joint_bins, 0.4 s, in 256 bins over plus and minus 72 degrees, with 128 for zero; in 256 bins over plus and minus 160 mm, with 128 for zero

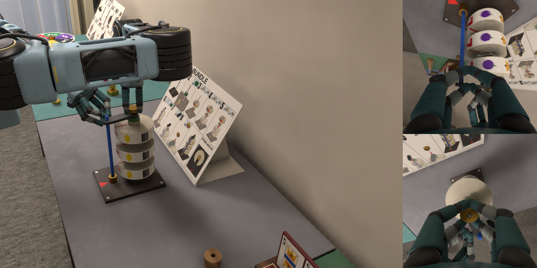R joints 93 25 -100 101 91 -81 -160, 431 -39 260, 0 0 -100, -56 -83 0, 0, tips 20 -7 128, 19 7 128, -19 10 130, -19 -12 130. L joints 58 61 -92 129 66 -22 -99, 366 20 224, 21 -79 -58, 97 26 0, 0, tips 19 2 130, 19 -7 131, -19 -5 131, -19 5 131. Torso joints 884. Base. Camera -70 -842 768, 59 61 -53, 74 -67 5

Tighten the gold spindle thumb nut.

128 127 128 128 128 128 147 0 128 128 128 128 128 128 128 128 128 128 128 128 128 128 128 128 127 128 128 0 128 128 128 128 128 128 128 128 128 128 128 128 130 128 128 128
